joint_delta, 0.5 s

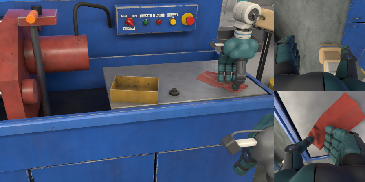R joints 3 24 107 -154 108 -67, 392 -355 29, 0 0 -100, -26 -97 0, 39, tips 0 -34 180, 43 31 183, 14 31 183, -14 31 183, -43 31 183. L joints 50 12 49 14 -97 96, 659 242 87, 0 0 -100, 0 -100 0, 156, tips 0 97 180, 43 -93 183, 14 -93 183, -14 -93 183, -43 -93 183. Torso joints 600. Camera 968 536 495, -18 -87 -46, -98 20 1

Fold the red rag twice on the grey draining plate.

R500496496493498497501t500499501i500500500m500500500r500500500l500500500 L501500499500500500500
